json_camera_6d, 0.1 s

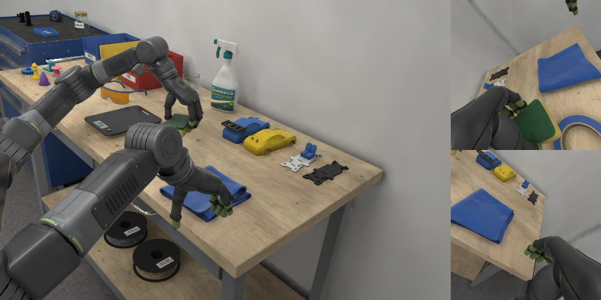R -57 130 792, -8 88 48, 78 -25 58, 80, tips 15 -1 124, 21 94 126, 4 95 126, -13 95 121, -28 96 107. L -126 -72 1130, -8 88 48, -92 -25 30, 48, tips 16 -9 125, 21 -73 126, 4 -71 126, -13 -68 122, -28 -67 109. Camera 595, 8 -88 -47
{"right": {"position": [-0.057, 0.130, 0.792], "rotation": [-0.622, -0.415, 0.664, 0.779, -0.246, 0.576], "gripper": 0.080, "thumb": [0.015, -0.001, 0.124], "index": [0.021, 0.094, 0.126], "middle": [0.004, 0.095, 0.126], "ring": [-0.013, 0.095, 0.121], "little": [-0.028, 0.096, 0.107]}, "left": {"position": [-0.126, -0.072, 1.130], "rotation": [-0.380, 0.415, -0.827, -0.921, -0.249, 0.299], "gripper": 0.048, "thumb": [0.016, -0.009, 0.125], "index": [0.021, -0.073, 0.126], "middle": [0.004, -0.071, 0.126], "ring": [-0.013, -0.068, 0.122], "little": [-0.028, -0.067, 0.109]}}

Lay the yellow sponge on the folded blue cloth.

{"right": {"position": [-0.050, 0.139, 0.773], "rotation": [-0.615, -0.421, 0.667, 0.787, -0.265, 0.558], "gripper": 0.080, "thumb": [0.015, -0.001, 0.124], "index": [0.021, 0.094, 0.126], "middle": [0.004, 0.095, 0.126], "ring": [-0.013, 0.094, 0.121], "little": [-0.028, 0.096, 0.107]}, "left": {"position": [-0.117, -0.053, 1.097], "rotation": [-0.452, 0.393, -0.801, -0.888, -0.281, 0.363], "gripper": 0.033, "thumb": [0.015, -0.016, 0.124], "index": [0.021, -0.070, 0.125], "middle": [0.004, -0.069, 0.125], "ring": [-0.013, -0.066, 0.122], "little": [-0.028, -0.067, 0.109]}}
